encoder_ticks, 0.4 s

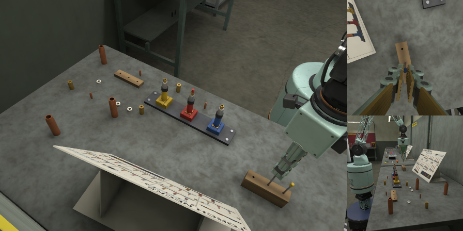R joints 56 18 130 0 32 100, 331 -440 148, 0 -1 -100, -41 91 -1, 7. Torso joints 50. Base. Camera 545 -819 699, -62 20 -76, 23 97 6
2681,2255,3527,2046,2407,3186,7,50,0,0,2048

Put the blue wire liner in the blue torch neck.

2681,2227,3506,2047,2458,3186,0,50,0,0,2048
